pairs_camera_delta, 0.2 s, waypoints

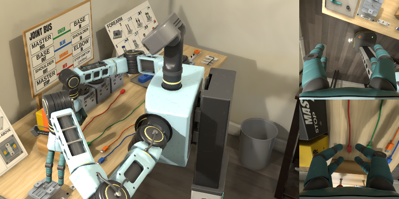R -321 102 1905, -2 83 55, 92 23 -33, 27, tips 19 -22 131, 19 22 131, -19 22 131, -19 -22 131. L -255 197 1344, -2 84 55, 25 -53 81, 112, tips 19 66 131, 19 -66 131, -19 -66 131, -19 66 131. Base. Camera 1221, 2 -83 -55

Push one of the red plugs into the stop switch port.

R: position x=+0 y=+8 z=+5 grip=+1 thumb thumb_x=+0 thumb_y=+1 thumb_z=+0 index index_x=+0 index_y=+0 index_z=+0 middle middle_x=+0 middle_y=+0 middle_z=+0 ring ring_x=+0 ring_y=+0 ring_z=+0 | L: position x=+0 y=+0 z=+0 rotation rx=+0.0 ry=+0.0 rz=+0.1
